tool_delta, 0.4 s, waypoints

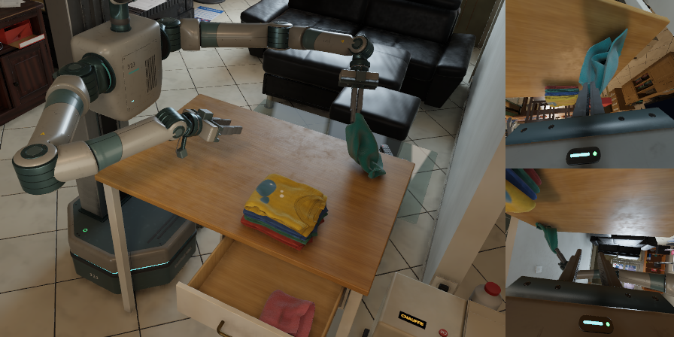R -5 782 1199, 64 41 65, -71 0 70, 40. L 412 807 1329, -6 70 -71, 100 -1 -10, 4. Base. Camera 1728, 5 62 78, 100 -7 0

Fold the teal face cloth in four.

R500500499 L439452427508518508502 B500500500
